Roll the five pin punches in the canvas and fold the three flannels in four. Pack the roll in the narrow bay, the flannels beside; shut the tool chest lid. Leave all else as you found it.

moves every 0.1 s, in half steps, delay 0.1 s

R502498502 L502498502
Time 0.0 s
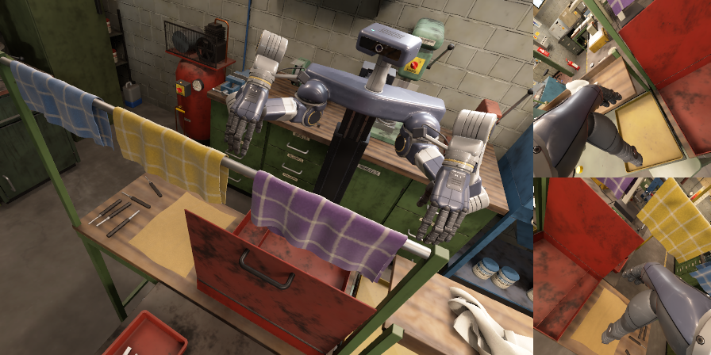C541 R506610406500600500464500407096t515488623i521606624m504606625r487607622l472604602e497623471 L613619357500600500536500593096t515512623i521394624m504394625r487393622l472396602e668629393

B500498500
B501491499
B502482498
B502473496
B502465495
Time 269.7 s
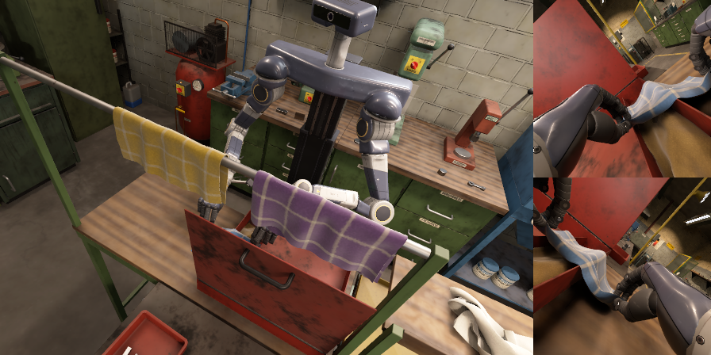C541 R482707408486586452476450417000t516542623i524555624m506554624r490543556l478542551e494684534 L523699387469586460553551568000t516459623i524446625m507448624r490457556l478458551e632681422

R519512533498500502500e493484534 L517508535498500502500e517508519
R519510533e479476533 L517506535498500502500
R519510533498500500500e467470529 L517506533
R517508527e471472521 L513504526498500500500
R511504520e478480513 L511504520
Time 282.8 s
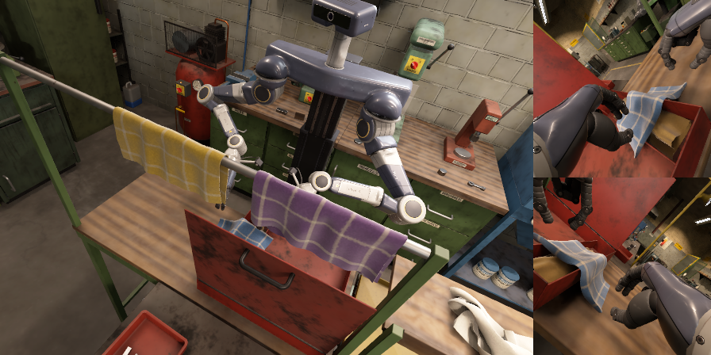C541 R489698427490590457481456412029t515525624i524569626m506569626r490540566l479539559e461650540 L526690400473595485587531537025t515473624i524433625m506433625r490460566l479461560e639652398

R492484502504496498500t500498500i500501500m500501500 L474488497506532490500
R490484502504498500500t500499500 L474492499508534490500
R490486502506498500500t500499500i500501500m500501500 L474494497506532490500
R492486500506496500500t500499500 L470496497504532490500
R492484500506496500500i500501500m500501500 L468500497502534490500
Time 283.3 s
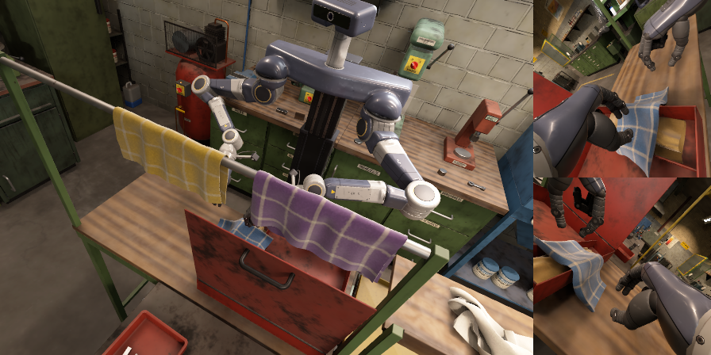C541 R486694427493592461483460410031t515524624i524570626m506570626r490540566l479539559e455640538 L518688399481598497598520510025t515473624i524433625m506432625r490460566l479461560e628627388

R490484500506496500500t500499500 L466504497498534490500
R492486498504496498500t500499500i500501500m500501500 L466508499498532490500
R494486496504496498500i500501500 L466510501500534492500
R492486498506496500500t500498500i500501500m500501500 L468508501500534492500e446532502
R492486498506496500500i500501500 L468508499498534490500e440522504
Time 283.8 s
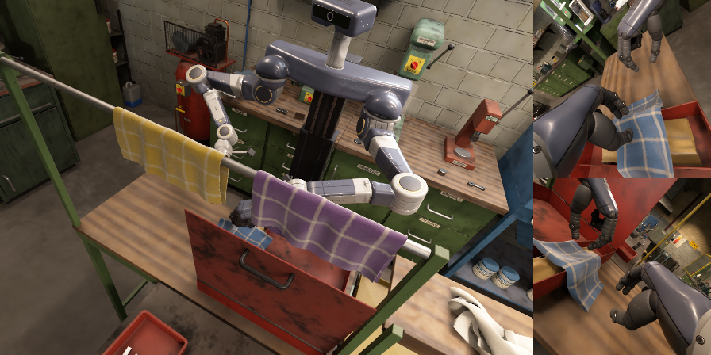C541 R483691427495594465486465407034t515523624i524571626m506571626r490540566l479539559e451628534 L508690398490599501597510478025t515473624i524433625m506432625r490460566l479461560e613628387

R492488496506496500500m500501500 L468508499498534490500e436520506
R494490496 L474506501500528494500e446516508
R496492498502498500500 L482504503500518496500e460510508
R500494502 L494502502498510498500
R504496502
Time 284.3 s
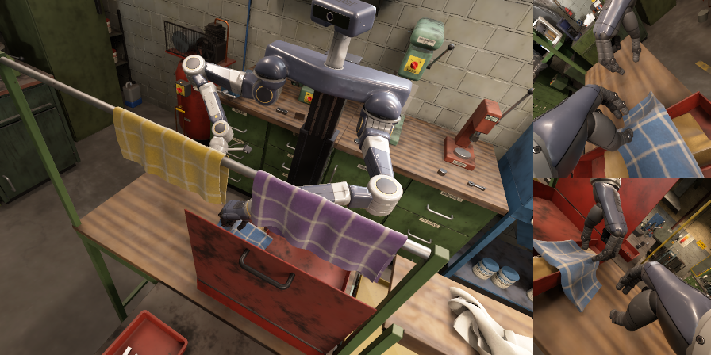C541 R481688426497595469489469406036t515521624i524572626m506572626r490540566l479539559e449620531 L501692398497600502589503455025t515473624i524433625m506432625r490460566l479461560e601631388

hold
hold
L502498500
hold
L502502502
L504510504
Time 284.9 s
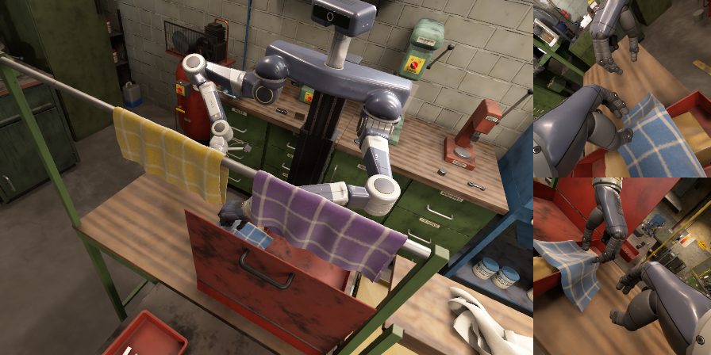C541 R481688426497595469489469406036t515521624i524572626m506572626r490540566l479539559e449620530 L501692398497600501589503454025t515473624i524433625m506432625r490460566l479461560e601632388

L508522506m500501500
L510532506
L508534506t500498500i500501500r500500499
L506528504t500493499i500503500m500503499r500499498l500499498
L504522504t500498500i500501500m500501500r499500500l500499500
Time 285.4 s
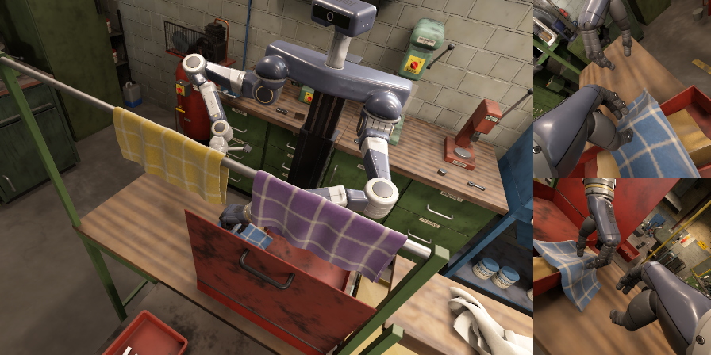C541 R481688426497595469489469406036t515521624i524572626m506572626r490540566l479539559e449620531 L502700399497600501589503454022t515471624i524434625m506434625r490460565l479461559e602636389

L504520502t500502500r500500501l500500501
L504518502
L502512502t500502500
L502506500e496498500
hold
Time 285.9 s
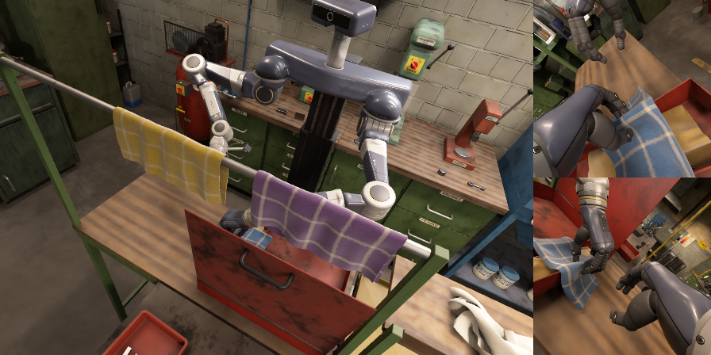C541 R481688426497595469489469406036t515521624i524572626m506572626r490540566l479539559e449620531 L502704400497600501589503454023t515472624i524434625m506434625r490460566l479461560e602639390

hold
hold
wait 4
Lt500496500i500505500m500505500
hold
Li500505500m500505500
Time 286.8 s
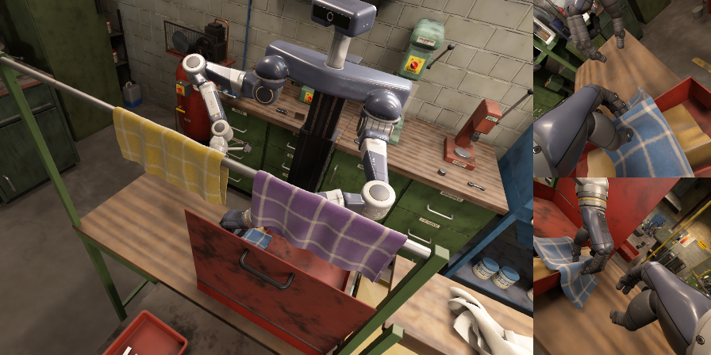C541 R481688426497595469489469406036t515521624i524572626m506572626r490540566l479539559e449620531 L502704399497600501589503454017t515470624i524438625m506438625r490460566l479461560e602638390

Lt500497500i500505500m500505500
Li500505500m500505500
L504500502t500497501i500505500m500505500
Lt500497501i500506500m500506500
Lt500496500i500506499m500506499
